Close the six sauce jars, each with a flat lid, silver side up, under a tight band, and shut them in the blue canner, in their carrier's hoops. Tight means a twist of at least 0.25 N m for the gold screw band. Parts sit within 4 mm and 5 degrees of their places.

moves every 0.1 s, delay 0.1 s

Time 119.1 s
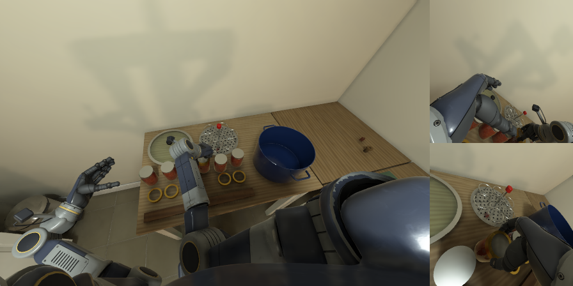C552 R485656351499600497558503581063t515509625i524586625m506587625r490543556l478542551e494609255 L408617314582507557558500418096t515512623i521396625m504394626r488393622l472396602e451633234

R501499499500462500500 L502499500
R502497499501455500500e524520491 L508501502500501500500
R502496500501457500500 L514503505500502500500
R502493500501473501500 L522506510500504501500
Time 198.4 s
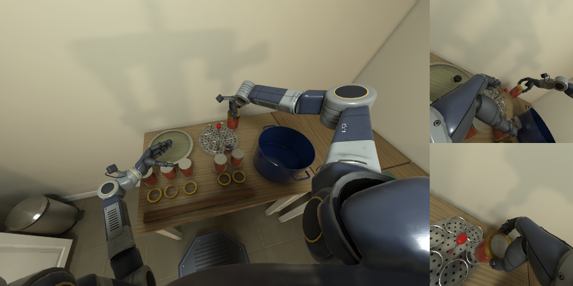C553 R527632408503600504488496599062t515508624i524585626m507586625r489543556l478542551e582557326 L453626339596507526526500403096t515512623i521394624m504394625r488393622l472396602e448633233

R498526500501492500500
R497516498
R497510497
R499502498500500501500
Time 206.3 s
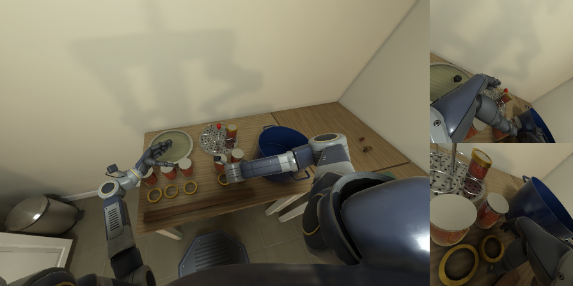C552 R533673338500600500562500578088t515495624i524598626m506598626r490540566l478540559e587589315 L453626339596507526526500403096t515512623i521394624m504394625r488393622l472396602e448633233

R501517499
R500514499
R499511499
R499507499
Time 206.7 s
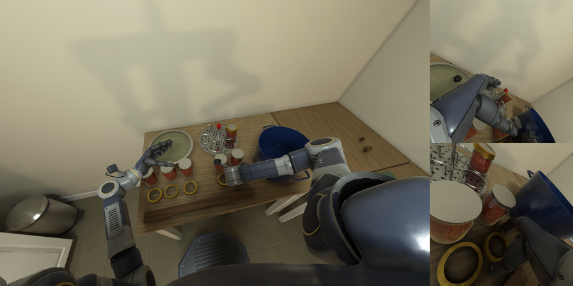C552 R534679338500600500563500578088t515495624i524598626m506598626r490540566l478540559e586593314 L453626339596507526526500403096t515512623i521394624m504394625r488393622l472396602e448633233

R500504499e497500502
hold
hold
hold
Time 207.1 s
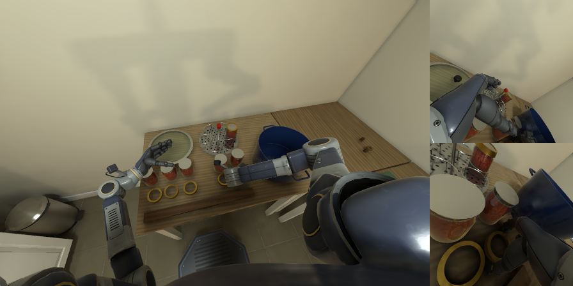C552 R533681338500600500562500578088t515495624i524598626m506598626r490540566l478540559e585593315 L453626339596507526526500403096t515512623i521394624m504394625r488393622l472396602e448633233

Rt500509500i500492500m500492500
Rt500513500i500489500m500489500
Rt500512500i500490500m500489500
Rt500512500i500490500m500488500
Rt500501500i500501500m500500499
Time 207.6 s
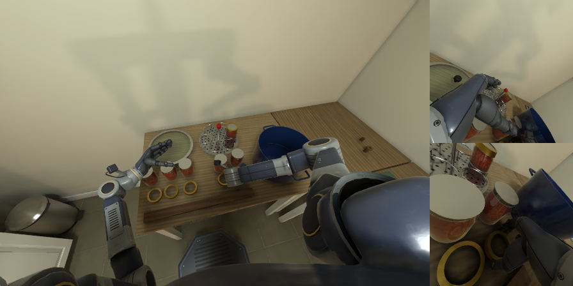C552 R533681338500600500562500578067t515506624i524588626m506588626r490540566l478540559e585593315 L453626339596507526526500403096t515512623i521394624m504394625r488393622l472396602e448633233

Rt500514500i499496500m500495499r500500499l501500499
Rt501528497i499490500m500489498r500500497l501500498
Rt502536494i499483499m499483497l501500497
Rm499482497r500500497
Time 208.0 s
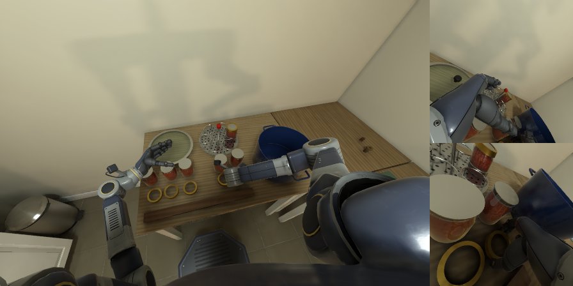C552 R533681338500600500562500578064t515509625i524588626m506588625r490540564l479540558e585593315 L453626339596507526526500403096t515512623i521394624m504394625r488393622l472396602e448633233

Rt502535493i498481498m500480496r500500497l500500498
Rl500500498
Rr500500497l500501498
Re503507494
Rm500481497r500501497l500501498e508518482
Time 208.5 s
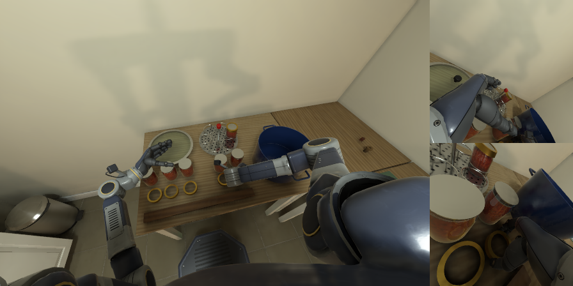C552 R533681338500600500562500578063t516509625i524587625m506587625r490540561l479540554e585593315 L453626339596507526526500403096t515512623i521394624m504394625r488393622l472396602e448633233

Re510524474
Re508527470
R500500499r500501498l500501498e505527469
Re502526468
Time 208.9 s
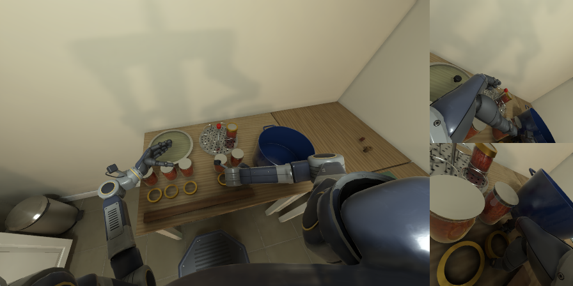C552 R533681338500600500562500578063t516509625i524587625m506587625r490541558l478541553e588603304 L453626339596507526526500403096t515512623i521394624m504394625r488393622l472396602e448633233

Re499525467
Rr500502499e496524467
Re493523467
Re491522467
